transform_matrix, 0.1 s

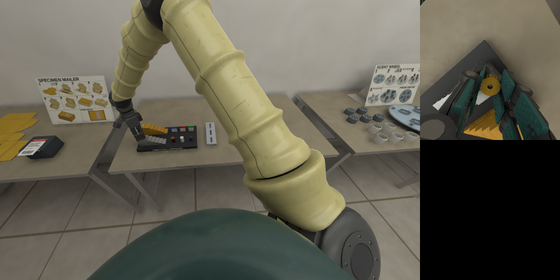R 798 55 91, 0 1 -100, 98 18 0, 24. Base. Head -28 47. Camera 120 -38 653, 60 -32 -73, -47 -88 0
matrix: -0.184 0.983 0.002 0.798 0.983 0.184 0.011 0.055 0.011 0.004 -1.000 0.091; gripper: 0.024
base: 0.000 0.000 0.000
head: -0.488 0.824

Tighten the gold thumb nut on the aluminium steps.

matrix: 0.179 0.984 0.001 0.798 0.984 -0.179 0.003 0.055 0.003 0.000 -1.000 0.091; gripper: 0.000
head: -0.487 0.824
